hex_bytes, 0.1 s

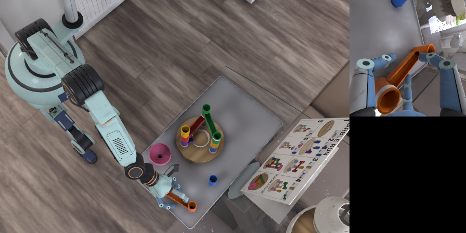R 24 1475 288, 63 71 -32, -7 -35 -93, 57, tips 0 -37 147, 30 17 146, -33 19 147. Camera 2277, 0 92 39, 100 -1 0

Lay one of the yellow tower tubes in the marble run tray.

85682078A800800800973800800800800800800800800800
